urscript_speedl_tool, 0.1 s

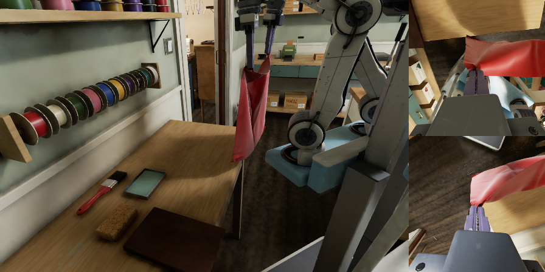R 267 129 990, -7 100 4, -77 -2 -64, 2. L 140 129 705, 8 100 -2, 35 0 94, 2. Camera 537, -2 48 88, 100 4 0

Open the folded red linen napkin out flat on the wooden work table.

speedl(in_tool([0.000, 0.000, 0.000, 0.00, 0.00, 0.00]), a=5) # right
rq_move(244) # right
speedl(in_tool([0.000, 0.000, 0.000, 0.00, 0.00, 0.00]), a=5) # left
rq_move(255) # left
